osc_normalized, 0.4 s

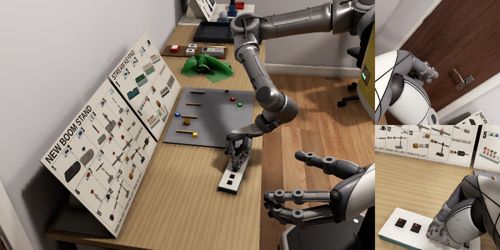R 500 59 45, 14 40 -91, 95 -32 0, 0, tips 17 42 135, 19 51 134, 7 48 79, -11 44 70. L 439 466 388, 84 -51 -20, -50 -86 10, 104, tips 9 10 133, 25 -112 135, 6 -113 135, -11 -113 131. Base. Camera 558 898 794, 9 -81 -58, -100 -8 -3

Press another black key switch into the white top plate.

[0.000, 0.005, -0.063, 0.000, 0.000, 0.000, 1.00, -0.001, 0.007, -0.004, 0.003, 0.011, 0.000, 0.000, 0.000, 0.000, 0.000, 0.000, -0.007, -0.002, 0.000, 0.001, 0.000, 0.000, 0.000, -1.00, 0.000, 0.000, 0.000, 0.000, 0.000, 0.000, 0.000, 0.000, 0.000, 0.000, 0.000, 0.000, 0.000, 0.000, 0.000]
